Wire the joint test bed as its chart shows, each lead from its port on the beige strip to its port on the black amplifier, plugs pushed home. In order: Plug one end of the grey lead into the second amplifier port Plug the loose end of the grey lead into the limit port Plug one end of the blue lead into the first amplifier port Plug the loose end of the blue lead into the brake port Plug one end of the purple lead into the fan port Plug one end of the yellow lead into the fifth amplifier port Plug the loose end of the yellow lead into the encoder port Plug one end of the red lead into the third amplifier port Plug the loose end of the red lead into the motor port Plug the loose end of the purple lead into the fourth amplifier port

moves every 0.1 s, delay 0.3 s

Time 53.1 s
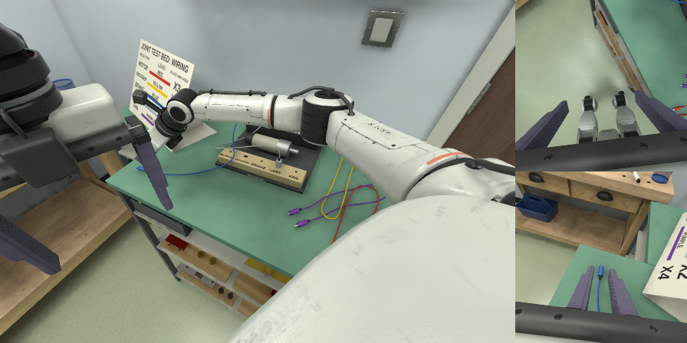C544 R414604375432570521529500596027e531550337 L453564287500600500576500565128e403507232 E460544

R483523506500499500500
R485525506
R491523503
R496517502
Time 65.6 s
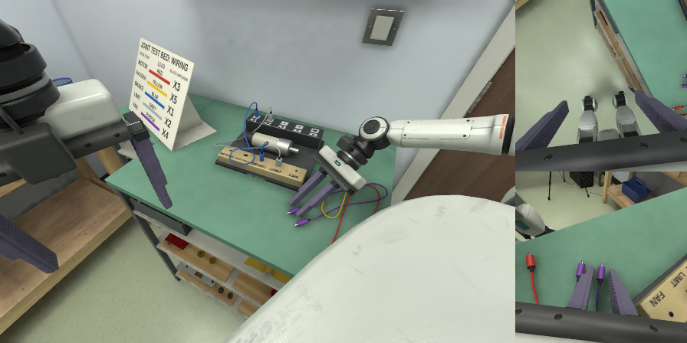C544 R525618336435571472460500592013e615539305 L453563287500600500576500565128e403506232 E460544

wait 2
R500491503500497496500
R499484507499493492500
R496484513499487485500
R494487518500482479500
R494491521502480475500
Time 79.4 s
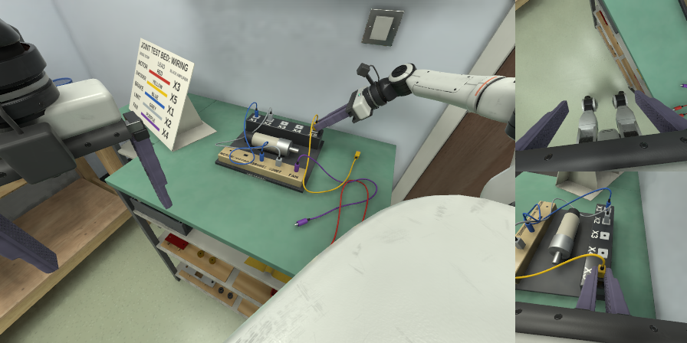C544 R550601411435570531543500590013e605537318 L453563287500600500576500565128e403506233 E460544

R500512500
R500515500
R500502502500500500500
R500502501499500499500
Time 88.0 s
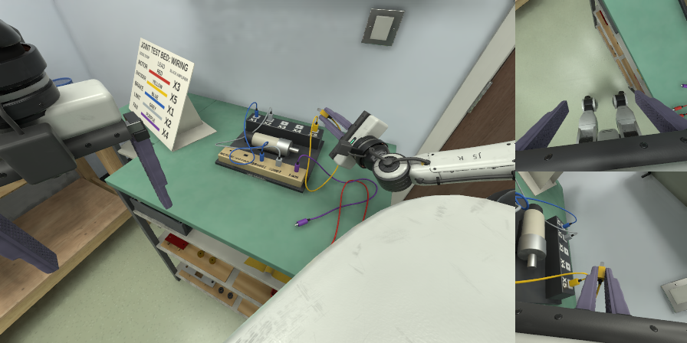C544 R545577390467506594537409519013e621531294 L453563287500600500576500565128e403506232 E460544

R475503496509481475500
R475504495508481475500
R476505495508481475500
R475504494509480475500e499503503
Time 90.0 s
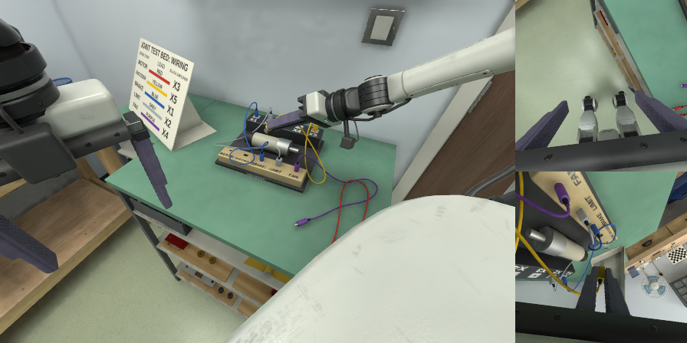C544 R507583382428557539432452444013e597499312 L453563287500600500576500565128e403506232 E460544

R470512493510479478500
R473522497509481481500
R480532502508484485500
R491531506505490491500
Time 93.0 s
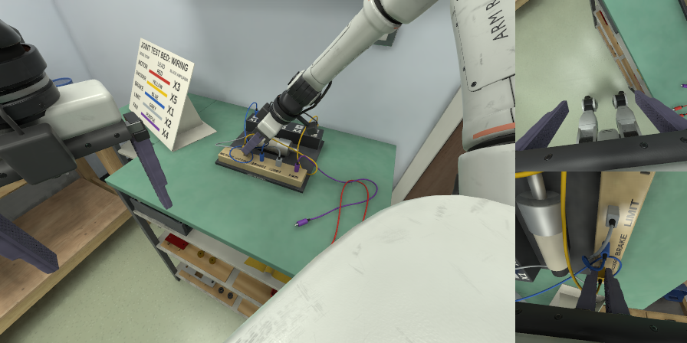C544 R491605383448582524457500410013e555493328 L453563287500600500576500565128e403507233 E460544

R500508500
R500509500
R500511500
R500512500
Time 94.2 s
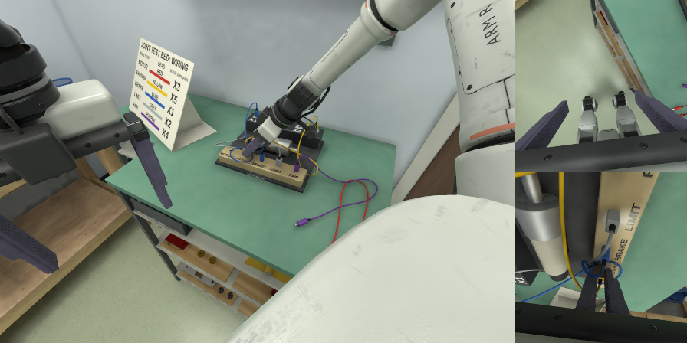C544 R491607383449582524457500410013e555494329 L453563287500600500576500565128e403507233 E460544

hold
hold
hold
R500500500500500500515
R500500500500500500507
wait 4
R501499500
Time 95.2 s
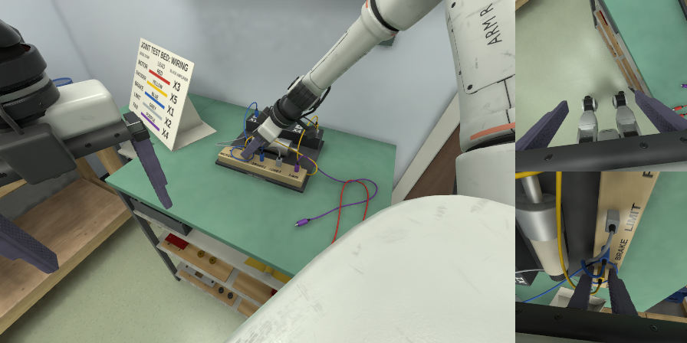C544 R491607383449582524457500410028e555494329 L453563287500600500576500565128e403506233 E460544

R506491497
R513480494
R518472491
R520468490500500500508
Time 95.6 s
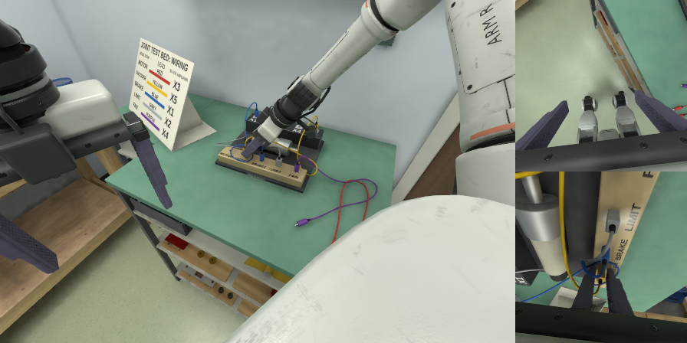C544 R492607383449582524457500410020e556493327 L453563287500600500576500565128e403506232 E460544

R521467490e511475475
R521468489499498500500e516479475
R519473484499491502500e527490481
R518482477498483505500
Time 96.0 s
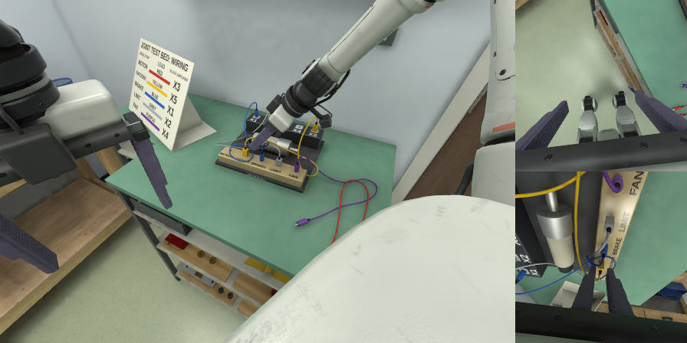C544 R500594379448582525457500410020e562482318 L453563287500600500576500565128e403507232 E460544

R522498468498475507500e535511497
R526511459498470508500e528516503
R530518453498468509500e517517508
R534520449498468509500e505515512
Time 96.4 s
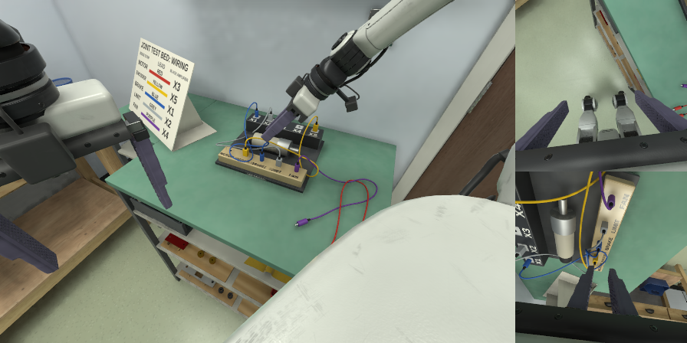C544 R508584371440579513475497403028e576481312 L453563287500600500576500565128e403506233 E460544

R538520448498468509500e499515514
R540520446498467508500e492515518
R542520446498467507500e484515522
R542520447497468507500e481517523
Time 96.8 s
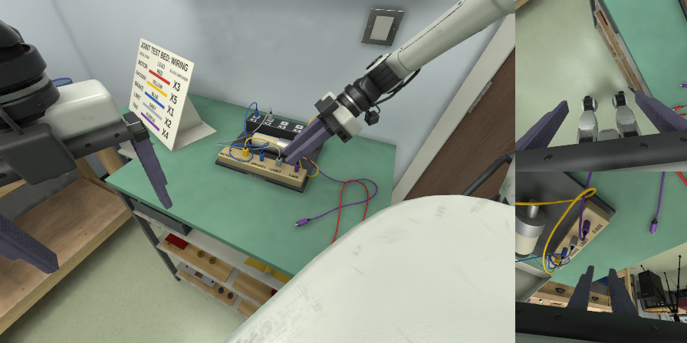C544 R523591349432570481523495403028e581488316 L453563287500600500576500565128e403507232 E460544

R535520454497471506500e478520523
R527521462497476505500e481521520
R516520474498484503500e489519515
R506517485499491502500e493515511
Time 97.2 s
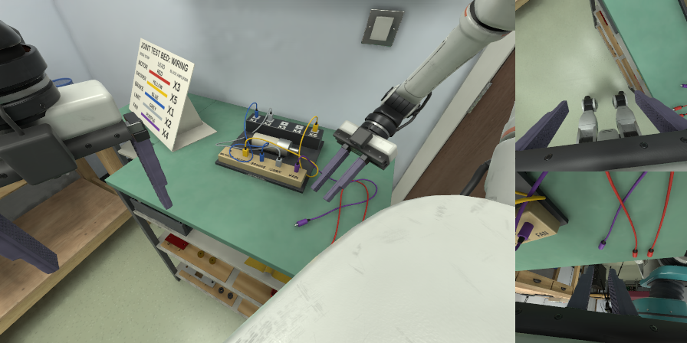C544 R541600326441561447566498425028e573495325 L453563287500600500576500565128e403507233 E460544

R502510493
R500504498500499499500
hold
hold
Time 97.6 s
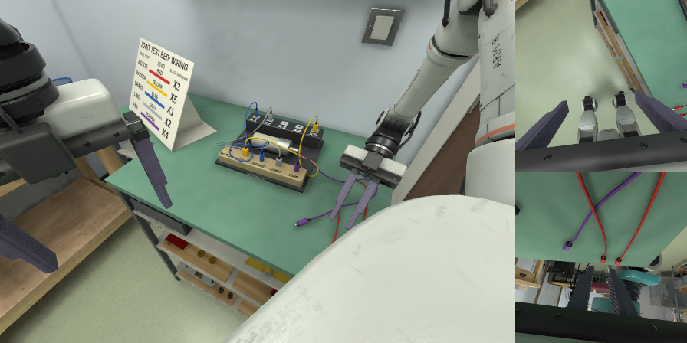C544 R546607316451557434580500440028e570501330 L453563287500600500576500565128e403506232 E460544

R494502491500500500500
R486504481
R481508476
R481512475
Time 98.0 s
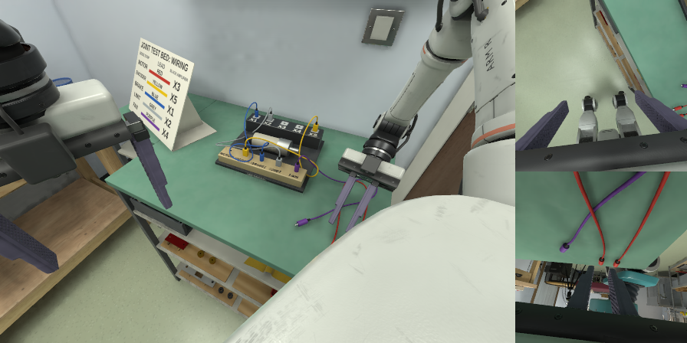C544 R546608316452558434580499440028e569501330 L453563287500600500576500565128e403506232 E460544

R488515482500500501500
R494516492
R498514497
R500509500
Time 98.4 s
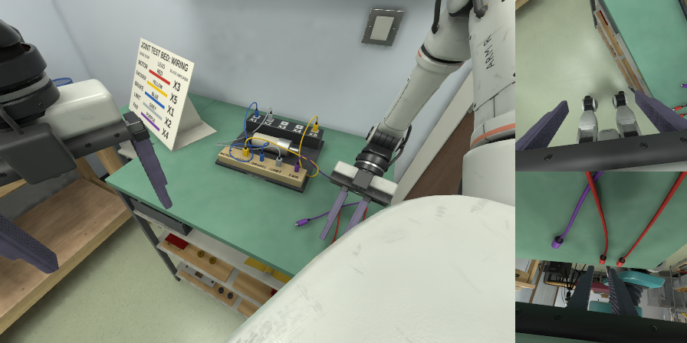C544 R538612305452557434581500441028e569502330 L453563287500600500576500565128e403506233 E460544

R500504500
hold
R500500500
R500500500500500500472
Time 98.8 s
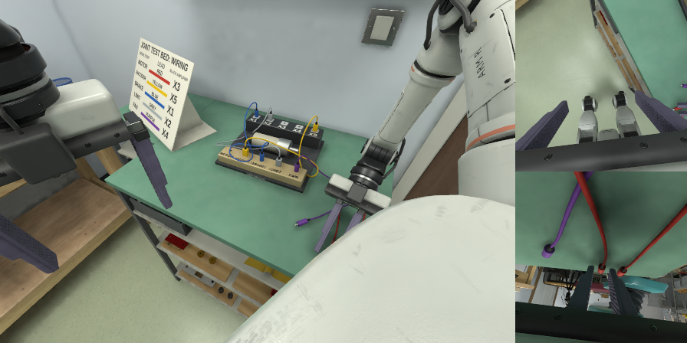C544 R537617304451557434580500441028e570506332 L453563287500600500576500565128e403506232 E460544

hold
hold
hold
hold
hold
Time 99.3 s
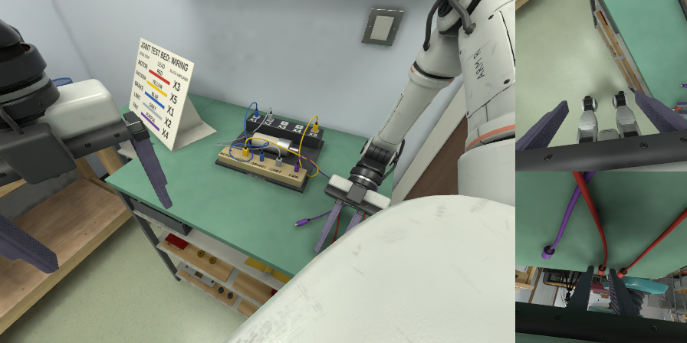C544 R537618304451557434580500441013e570506332 L453563287500600500576500565128e403506232 E460544

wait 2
R499489503502501500500
R498477508504502502500
R496471518510504505500
R495469528517506508500
R493472534522508510500
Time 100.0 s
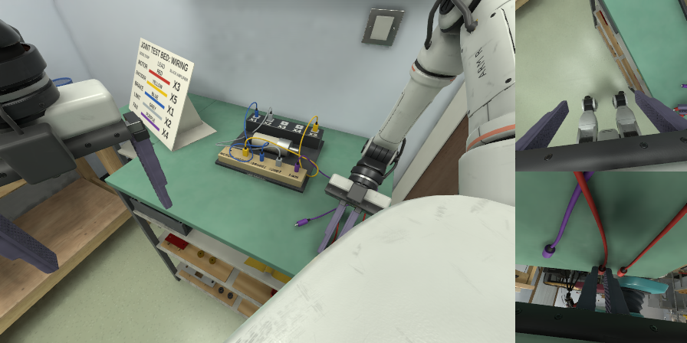C544 R537614305450558436580502440013e570500329 L453563287500600500576500565128e403506232 E460544

R493477537526509510500
R493480539527511509500
R494482539528512508500
R495484539528513506500
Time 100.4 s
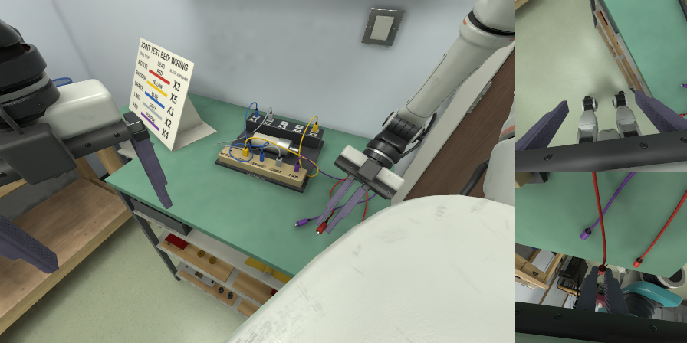C544 R534602318437566460571530436013e579486315 L453563287500600500576500565128e403507233 E460544

R495484540528514504500
R495484541527514502500
R497484541525514499500
R498485538521513496500
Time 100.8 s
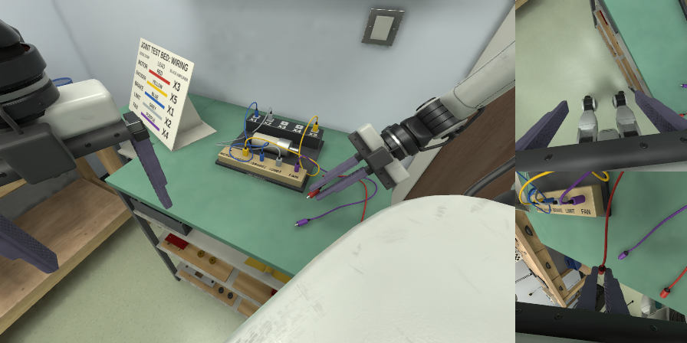C544 R532594336426567503555563445013e594482298 L453563287500600500576500565128e403507233 E460544

R499488534517512494500
R499491529513509493500
R499493524510507493500
R500493526508506490500
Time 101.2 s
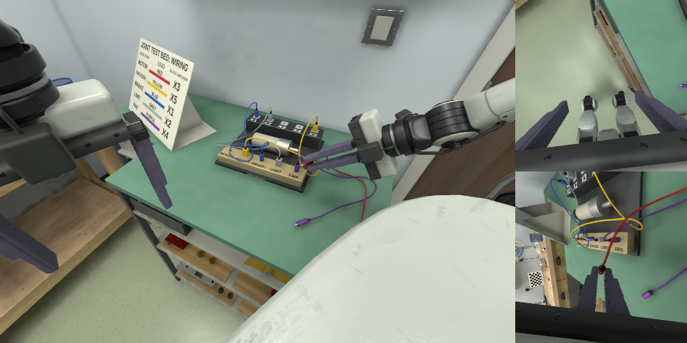C544 R530587353432561541547579460013e611493285 L453563287500600500576500565128e403507233 E460544

R500493530508506487500
R499494537508506482500
R499494543507505477500
R498498544504504475500
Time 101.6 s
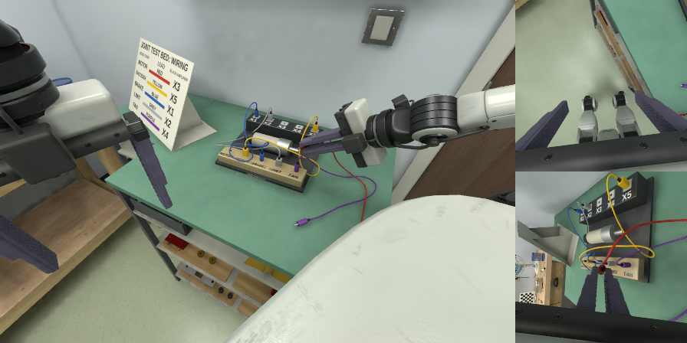C544 R530584365446562556554577467013e617506287 L453563287500600500576500565128e403506233 E460544

R497501541503503475500
R498504534501503478500
R500506528499503482500
R501508525498503484500e465573533
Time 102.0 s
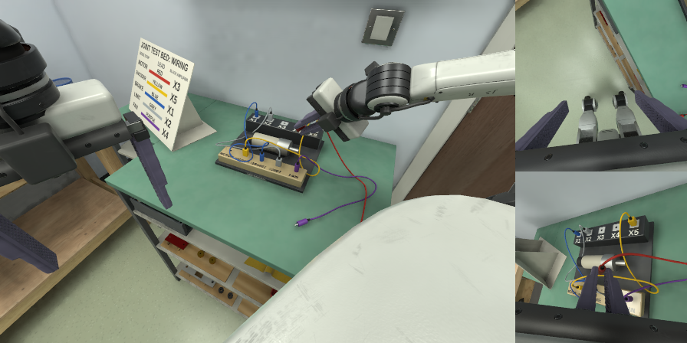C544 R529582383473571564576557469013e611520308 L453563287500600500576500565128e403506232 E460544

R499510529497503482500e452561532
R496514537495503479500
R493517542493504479500
R492519542494504482500e437511524
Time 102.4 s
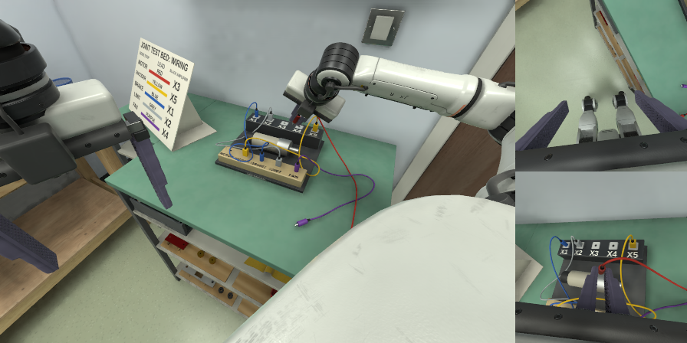C544 R528585396495578563587534465013e595550324 L453563287500600500576500565128e403506232 E460544

R493517540496502487500e450498517
R495513532499501493500e467495510
R496509523e482494506
R499504513
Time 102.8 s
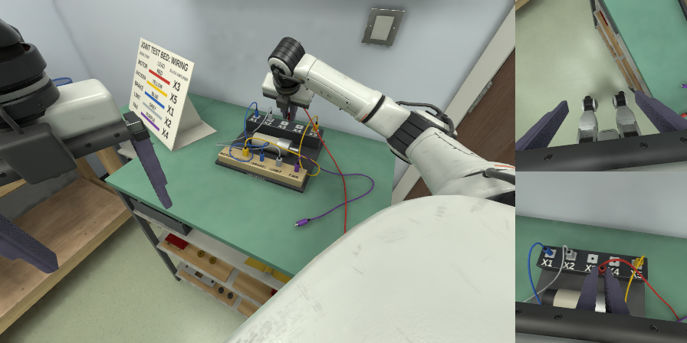C544 R525593413521583552591503458013e567557336 L453563287500600500576500565128e403506232 E460544

R501501504501500500500
R501500501
hold
hold
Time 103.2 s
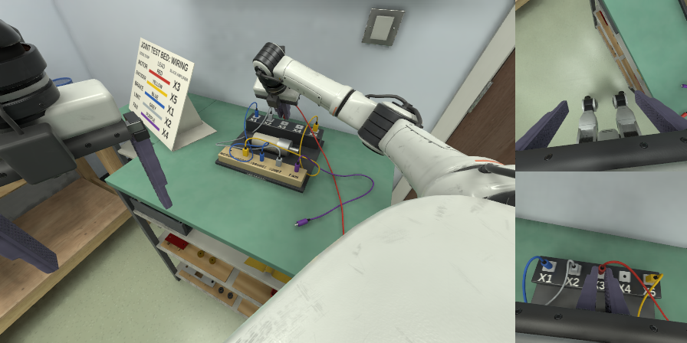C544 R524596421525582552590500457013e562556337 L453563287500600500576500565128e403506232 E460544

R500500500
R500502500
R500504501
R500505501
R500506500500499500500
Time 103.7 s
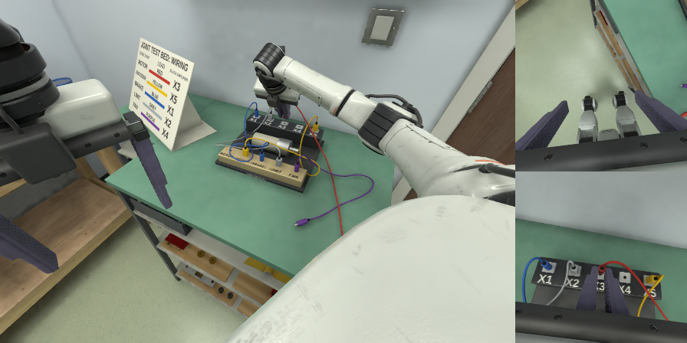C544 R524596421525582552590500457013e562556337 L453563287500600500576500565128e403506232 E460544

R500506500
R500505500
R500505500
R500505500
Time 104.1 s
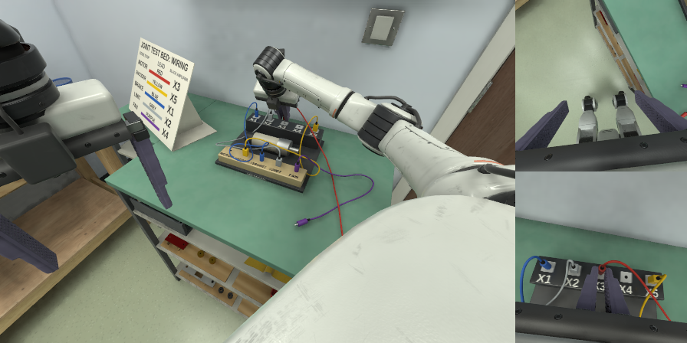C544 R524598422525582552591500458013e562556337 L453563287500600500576500565128e403506232 E460544

R500506500
R500507500
R500508500
R500510501
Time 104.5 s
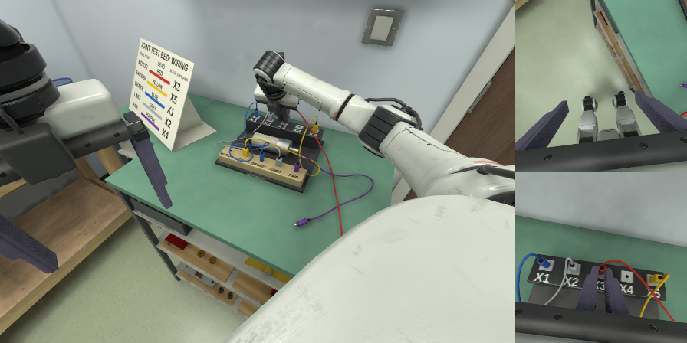C544 R524600422525581552591500458013e562557337 L453563287500600500576500565128e403506233 E460544

R500512501
R500513500
R500513500
R500514500
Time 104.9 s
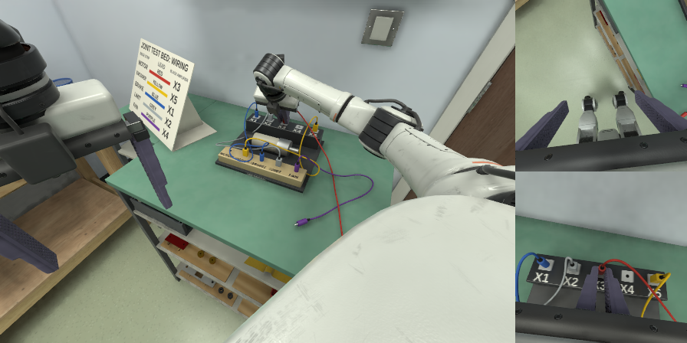C544 R524601422525581553591500458013e562558337 L453563287500600500576500565128e403507233 E460544

R500516501
R500502502499500500500
R500503501498500500500
hold
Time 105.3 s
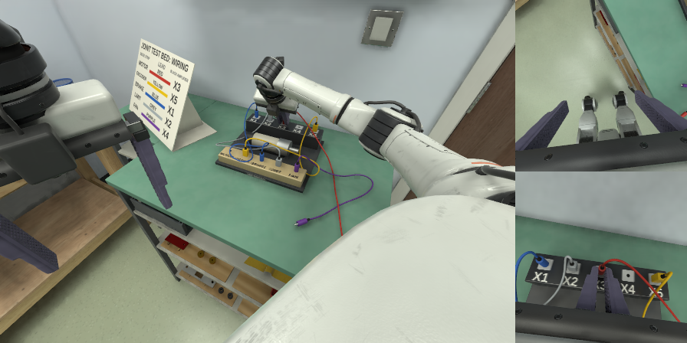C544 R524602422525580554590500457013e563558337 L453563287500600500576500565128e403507233 E460544

hold
hold
hold
R500501501500500500500
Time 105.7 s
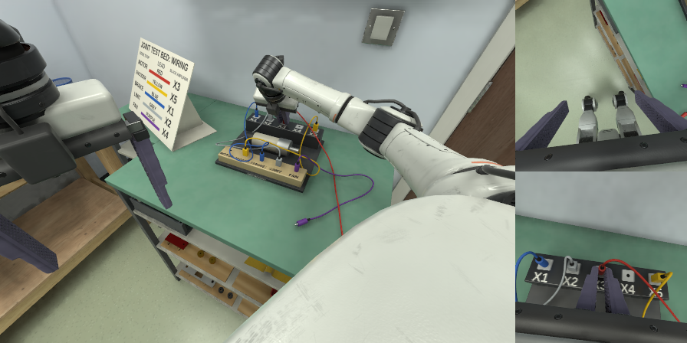C544 R524602422525581553590500457013e562558337 L453563287500600500576500565128e403506233 E460544

hold
hold
hold
R500500500
hold
hold
hold
R500500500500500500514
R500500500500500500508
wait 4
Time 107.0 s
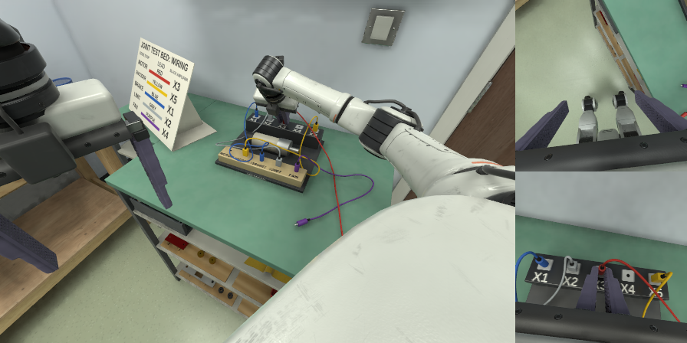C544 R524602422525581553590500457013e563558336 L453563287500600500576500565128e403506232 E460544

hold
R498495496499500501500
R495485491498500501507
R494474487
R493466485e503485503
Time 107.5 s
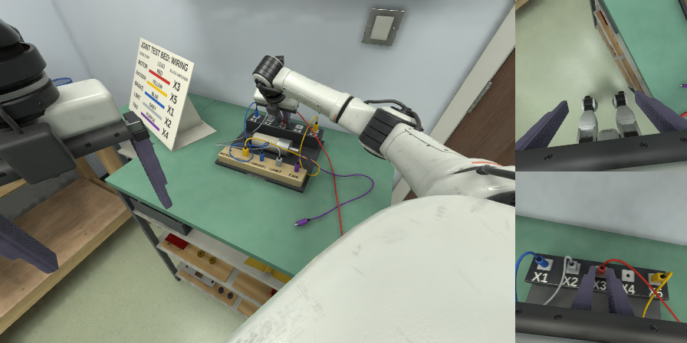C544 R524602422525581553590500457021e563558336 L453563287500600500576500565128e403506232 E460544

R497465484499499502500e508482503
R503469485498497505500
R516485480493495511500
R531506470487493518500
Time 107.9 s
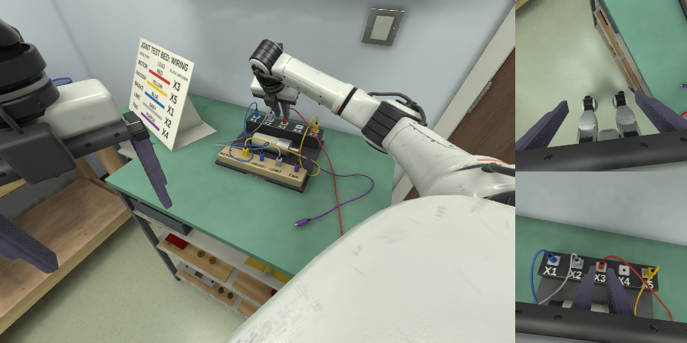C544 R521589415524582552591500458027e565551338 L453563287500600500576500565128e403506232 E460544

R537519459483493519500
R535522450480493517500
R529520444476494515500
R525517440473495513500
